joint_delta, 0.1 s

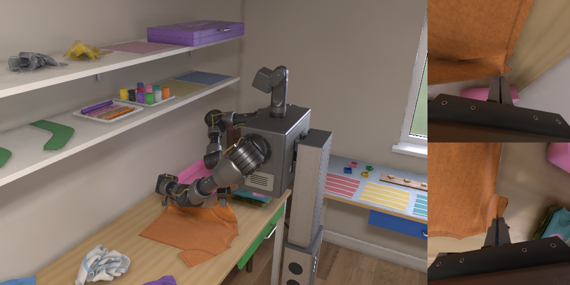R joints 81 -1 -126 113 -73 -18 -3, 338 -121 97, 1 -23 -97, 47 -86 21, 3. L joints 42 -6 -36 46 -46 -40 -13, 615 -74 61, 25 -49 -83, 96 3 27, 1. Torso joints 845. Base. Camera -406 1439 1152, 42 -82 -38, -89 -46 2

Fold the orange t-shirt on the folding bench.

R520425498463490563534497 L490520518525472512506499 B500500500
